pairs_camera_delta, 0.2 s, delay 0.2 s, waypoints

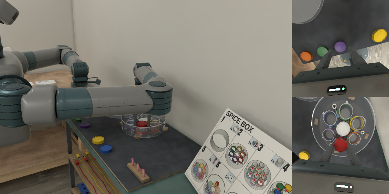R -19 125 1300, -2 94 35, 99 6 -10, 54. L -316 113 1369, -2 94 35, 40 33 -85, 68. Base. Camera 646, 2 -94 -35

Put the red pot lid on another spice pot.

R: position x=+0 y=+7 z=+3 rotation rx=-0.1 ry=+0.0 rz=+0.0 grip=-12 | L: position x=+0 y=+0 z=+0 rotation rx=+0.0 ry=+0.0 rz=-0.1 | base forward=+0 left=+0 turn_left=+0.0
